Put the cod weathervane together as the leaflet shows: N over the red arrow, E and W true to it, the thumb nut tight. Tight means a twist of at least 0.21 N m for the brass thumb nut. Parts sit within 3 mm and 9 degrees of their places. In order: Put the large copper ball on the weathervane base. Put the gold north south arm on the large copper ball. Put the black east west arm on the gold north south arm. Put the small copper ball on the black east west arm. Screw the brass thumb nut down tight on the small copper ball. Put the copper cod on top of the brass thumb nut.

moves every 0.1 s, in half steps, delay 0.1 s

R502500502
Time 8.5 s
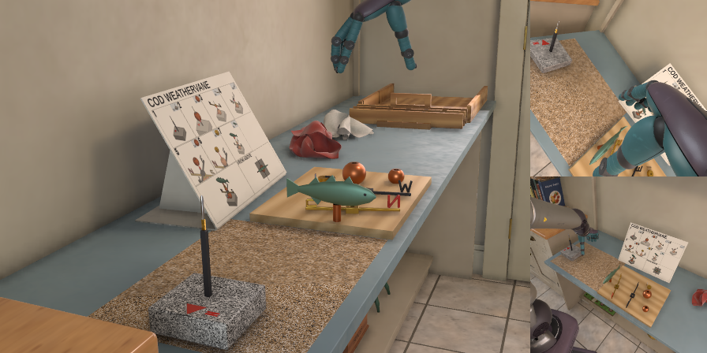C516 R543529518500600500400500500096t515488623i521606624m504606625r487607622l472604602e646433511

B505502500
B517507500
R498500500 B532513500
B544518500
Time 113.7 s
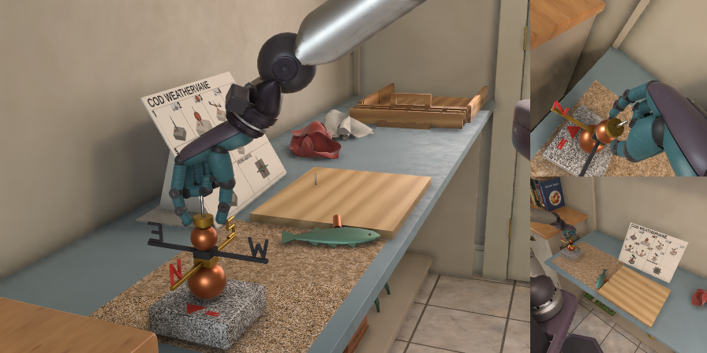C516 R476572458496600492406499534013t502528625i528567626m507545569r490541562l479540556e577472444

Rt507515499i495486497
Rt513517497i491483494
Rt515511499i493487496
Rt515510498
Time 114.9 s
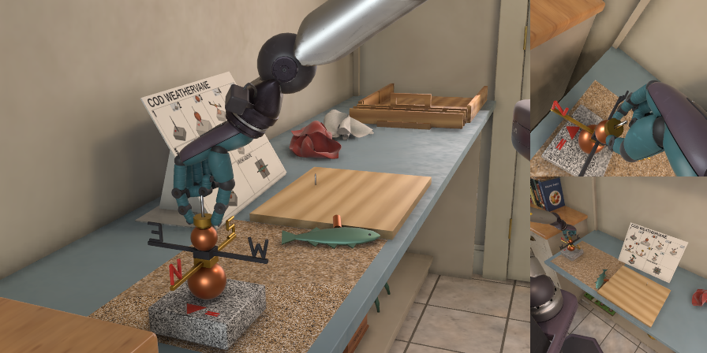C516 R475572458496600492406499534011t515530625i517566625m507545569r490541562l479540556e577472444

Rt502497499i498504500
Rt501495500i499505500
Rt496496500i502503500
Rt489499500i509500500
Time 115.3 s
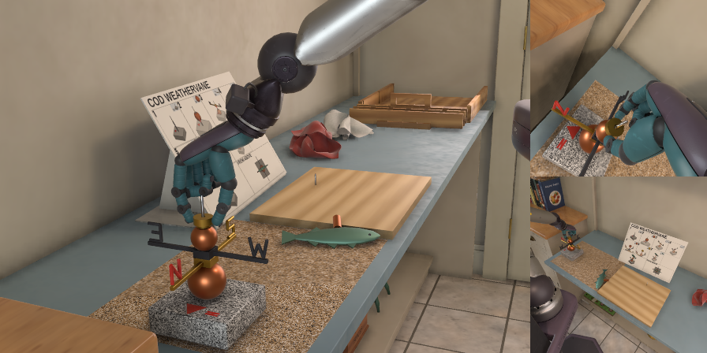C516 R476572458496600492406499534017t517526624i515570625m507545569r490541562l479540556e577472444

Rt484504500i515495500
Rt484508500i515492500
Rt492510500i508491499
Rt503513499i498488498
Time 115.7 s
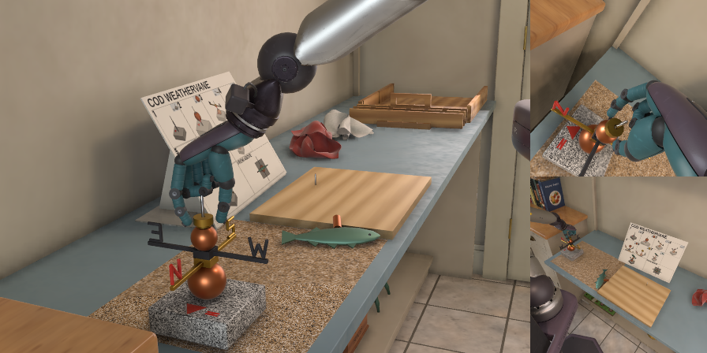C516 R476572458496600492406499534011t500530624i531565625m507545569r490541562l479540556e577472444

Rt512517498i492484496
Rt513516497i491483495
Rt515510499i493487496
Rt515510498i493487495
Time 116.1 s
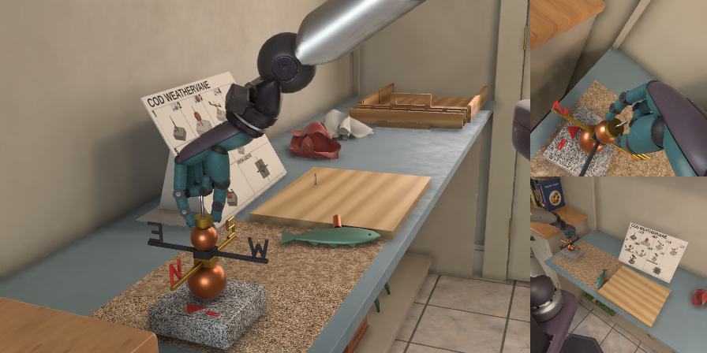C516 R475572458496600492406499534002t501536624i529560626m507545569r490541562l479540556e577472444

Rt516511497i493487494
Rt515513495i493486493
Rt514515494i493485493
Rt513517494i494484494
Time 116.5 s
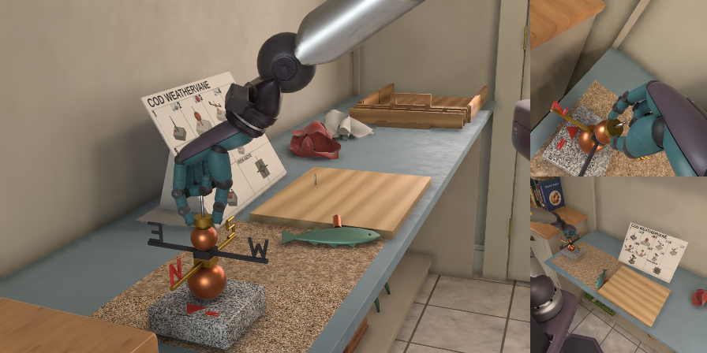C516 R475572458496600492406499534008t508531625i524564625m507545569r490541562l479540556e577472444

Rt512518493i495483494
hold
Rt508520493
Rt501498500i498503500
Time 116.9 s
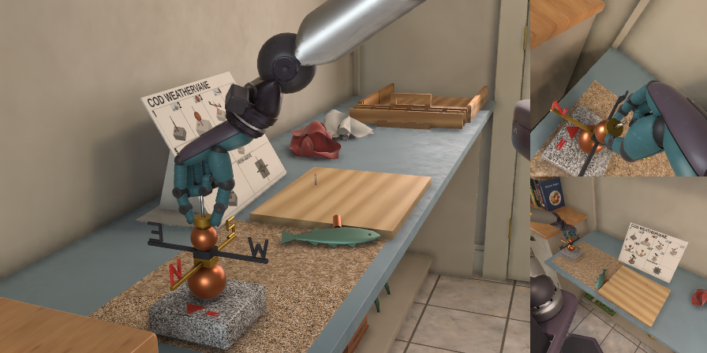C516 R475572458496600492406499534011t517530625i516565625m507545569r490541562l479540556e577472444

Rt500495499i498506500
Rt498495500i500505500
Rt492497500i506502500
Rt486502500i513497500
